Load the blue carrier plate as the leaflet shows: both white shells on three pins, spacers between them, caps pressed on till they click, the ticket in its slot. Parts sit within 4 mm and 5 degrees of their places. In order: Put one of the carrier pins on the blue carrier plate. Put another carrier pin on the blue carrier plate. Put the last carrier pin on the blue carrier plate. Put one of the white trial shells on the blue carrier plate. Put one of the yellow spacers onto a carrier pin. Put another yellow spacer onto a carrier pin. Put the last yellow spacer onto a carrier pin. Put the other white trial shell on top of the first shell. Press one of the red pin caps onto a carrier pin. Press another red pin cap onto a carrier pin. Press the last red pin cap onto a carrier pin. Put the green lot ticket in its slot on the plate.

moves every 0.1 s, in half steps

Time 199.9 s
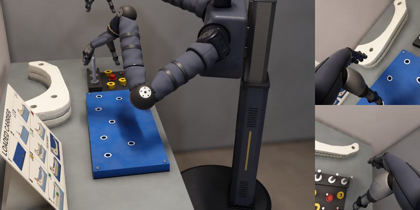C528 R435641736500600500401500515096t515488623i521606624m504606625r487607622l472604602e501631791 L446665646500600500599500485096t515512623i521394624m504394625r487393622l472396602e487672586

hold
B498500496
B492500486
B484500472
R506496503 L506496503 B476501458
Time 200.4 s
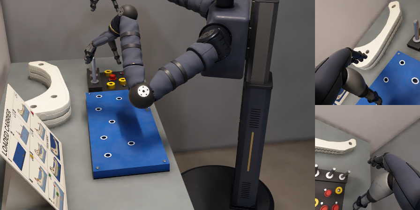C528 R442641743500600500402500520096t515488623i521606624m504606625r487607622l472604602e508631793 L448666652500600500598500480096t515512623i521394624m504394625r487393622l472396602e487672589

R509496504 L506496503 B469501446
R507498505 L505498504 B463502438
B459502431
L502498499 B457503427
R502498499 B457503426
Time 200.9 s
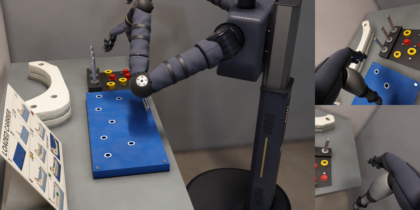C528 R483641770500600500410500544096t515488623i521606624m504606625r487607622l472604602e556631801 L465665680500600500590500456096t515512623i521394624m504394625r487393622l472396602e486672608

B457503427
L500500500 B459503432
B463502438
R498500497 B469502448
L496502498 B475501458
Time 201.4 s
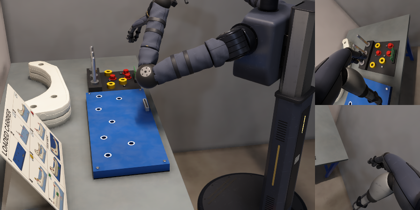C528 R525641784500600500423500564096t515488623i521606624m504606625r487607622l472604602e606631797 L487665701500600500577500436096t515512623i521394624m504394625r487393622l472396602e490672627

B482501471
R495502498 L495502498 B491501485
R492500498 B498501497
B501501507
R497502502 B502501516
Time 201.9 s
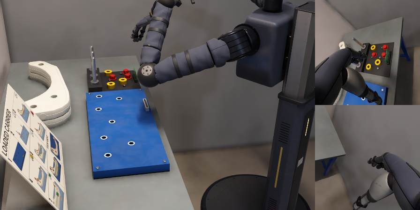C528 R529641784500600500425500566096t515488623i521606624m504606625r487607622l472604602e615631794 L489665702500600500575500434096t515512623i521394624m504394625r487393622l472396602e492672630

L501500497 B503501524
R501498497 L502498495 B504501531
B505501538
B506501546
B507501552
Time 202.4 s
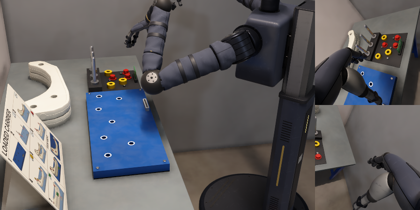C528 R511641771500600500416500555096t515488623i521606624m504606625r487607622l472604602e596631793 L483665684500600500584500445096t515512623i521394624m504394625r487393622l472396602e495672615

R499500498 B507501558
L501500497 B507501563
R501498497 B508501568
B509501572
R499500498 B509501576
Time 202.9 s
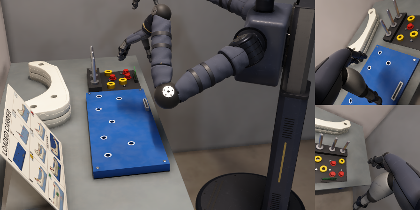C528 R483641742500600500405500532096t515488623i521606624m504606625r487607622l472604602e561631786 L479665651500600500595500469096t515512623i521394624m504394625r487393622l472396602e508672588

B510501579
B510501581
B510501581
B510501582
B510502582
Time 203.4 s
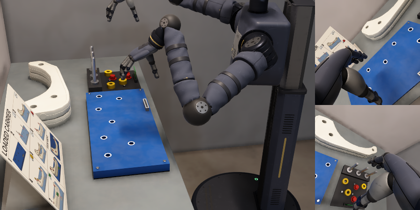C528 R461641699500600500400500501096t515488623i521606624m504606625r487607622l472604602e522631765 L485665611500600500600500499096t515512623i521394624m504394625r487393622l472396602e531672561

B509502581
B509502577
B509502575
B508502571
B508502567
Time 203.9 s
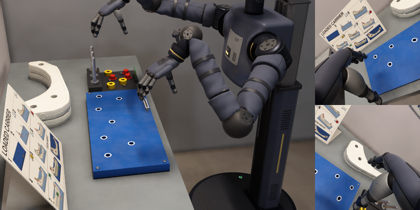C528 R453641655500600500404500472096t515488623i521606624m504606625r487607622l472604602e492631735 L501665578500600500596500528096t515512623i521394624m504394625r487393622l472396602e561672542

B507502562
B506502557
B506502551
B505501545
R499500503 B504501536
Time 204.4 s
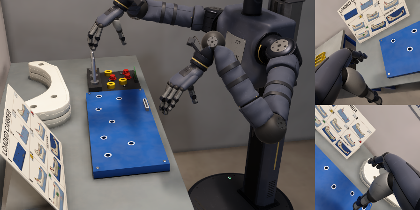C528 R455641625500600500411500454096t515488623i521606624m504606625r487607622l472604602e477631709 L517666558500600500589500546096t515512623i521394624m504394625r487393622l472396602e584672535

L499498503 B503501530
B502501523
L499500503 B501501515
R500500504 L499500503 B500501508
hold
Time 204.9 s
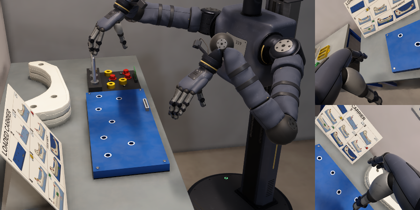C528 R457641617500600500414500449096t515488623i521606624m504606625r487607622l472604602e473631701 L523665553500600500586500551096t515512623i521394624m504394625r487393622l472396602e592672534

L498498501
hold
hold
B500500500
Rr500499500
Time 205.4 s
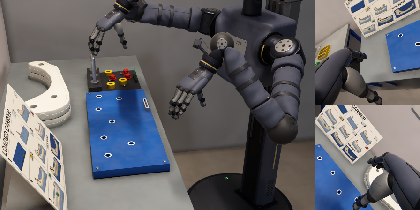C528 R457641617500600500414500449096t515488623i521606624m504606625r487607622l472604602e473631701 L523665553500600500586500551096t515512623i521394624m504394625r487393622l472396602e593672534

Ri501500500m501500500r500482501l500495503
Ri502500500r501452490l503467506
Ri502500500m502500500r502438461l507440489
Rr502456449l507443460
Rl502471455
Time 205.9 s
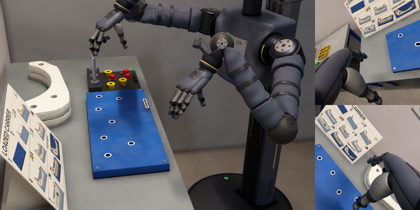C528 R457641617500600500414500449096t515488623i523606624m506606625r489541579l478538580e473631701 L523665553500600500586500551096t515512623i521394624m504394625r487393622l472396602e593672534

Rr501498481
Rl501501489
Rt500503501i501494501m500497500r500500495l501500495
R496504509500502500500t500511501i501485501m500488500 L500498488500504500500e516490491
R492508523500504500500t500511501i500486501m500488500r500500499l500500499 L499496473500508500500e534476483
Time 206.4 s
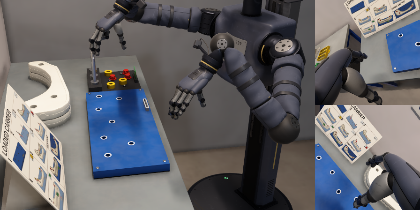C528 R456642618500600500414500450087t515495625i524594626m506599625r490540566l479539560e473631701 L523665552500600500587500550096t515512623i521394624m504394625r487393622l472396602e594671533

R485516546500506500500t500512500i500489500m500488500 L496494449500514500500e558460476
R478524566499510503500t500511500i500489500m500488500 L494490425500520500500e573450475
R474532584499514503500t500513500i500489500m500488500 L493488403500524500500e561460482
R474536595500514500500t500513500i500489500m500488500 L491486395501528502500
R470536597500514500500t500511500i500495500m500489500 L489486400499528503500
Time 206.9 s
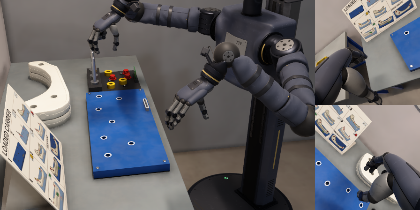C528 R450649639498600499409498459051t515513624i524578626m506580625r490540566l479539560e473637719 L521662528500600500595499530096t515512623i521394624m504394625r487393622l472396602e607662528

R469534596501514502500t500503500i500495500m500495500 L491488411499524503500
R470532593501516502500t500502500m500496500 L493492435500516500500
R472530592498516501500t500503500 L496494461498510501500
R470530593498514501500t500507499i500496499m500496499r500500499l500500499 L499498482498506501500
R469530596501514502500t500502500i500500499m500499500r500501500l501500500
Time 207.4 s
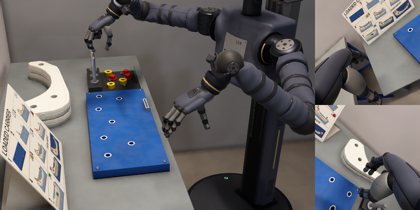C528 R441658664497600499404497472038t515520624i524573625m506573625r490540566l478539559e481643742 L520661516500600500598500518096t515512623i521394624m504394625r487393622l472396602e606660528

R469532596501516502500i500501500
R471534595501516502500 L500500500
R473536594499514503500
R473538594499514503500
R471538595501516502500
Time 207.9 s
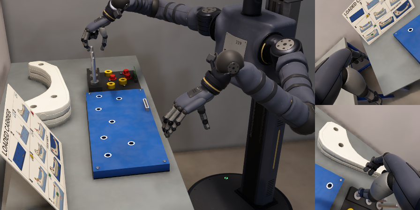C528 R433668690495600499401495486040t515519624i524575625m506574625r490541566l479539560e494645761 L520661516500600500598500518096t515512623i521394624m504394625r487393622l472396602e606660528

R469536591501516502500
R473546578498514501500
R480562562498510501500
R488574536
R496578514501502502500
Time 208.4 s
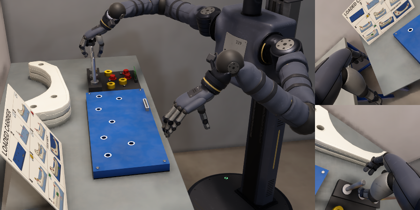C528 R427684706494600499400494496040t515519624i524575625m506574625r490541566l479539560e504644771 L520661516500600500598500518096t515512623i521394624m504394625r487393622l472396602e606660528

R498566501
R500548500
R501534502
R501524502
R500514500
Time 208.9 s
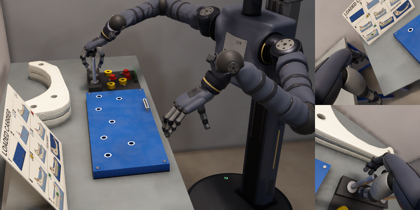C528 R427695707493600500400493496040t515519624i524575625m506574625r490541566l479539560e505645772 L520661516500600500598500518096t515512623i521394624m504394625r487393622l472396602e606660528

R500504500
hold
hold
Rt500503500i500497500m500497500
R501500502t500512500i500488500m500488500
Rt500512500i500488500m500488500
